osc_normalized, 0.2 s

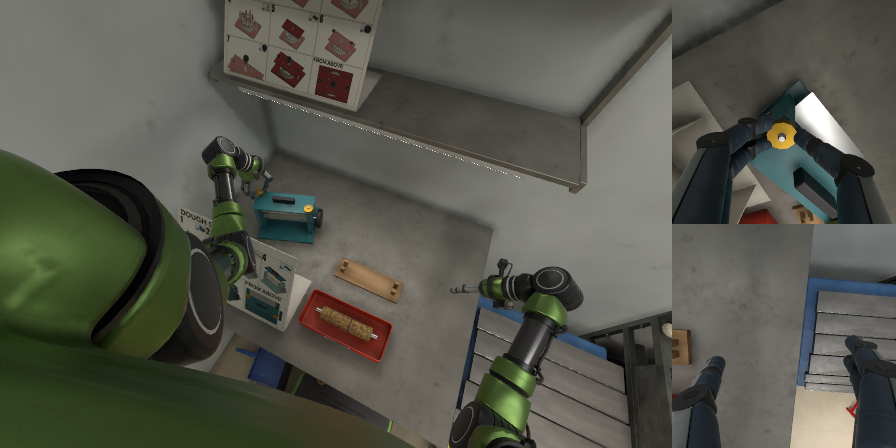R 518 -239 1003, 17 0 -98, 17 -98 3, 126, tips 0 -75 146, 12 74 147, -12 74 147. L 558 563 1019, 0 0 -100, 88 -47 0, 19, tips 0 18 144, 12 -18 146, -12 -18 146. Base. Head 26 57. Camera 98 31 1808, 48 24 -84, 44 -90 0

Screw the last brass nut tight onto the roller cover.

[-0.001, -0.002, 0.000, 0.000, 0.000, 0.000, -1.00, 0.000, 0.000, 0.000, 0.000, 0.000, 0.000, 0.000, 0.000, 0.000, 0.004, -0.003, 0.000, -0.001, 0.007, -0.054, 0.92, 0.000, 0.000, 0.000, 0.000, 0.000, 0.000, 0.000, 0.000, 0.000, 0.000, 0.000, 0.000, 0.000, 0.000]
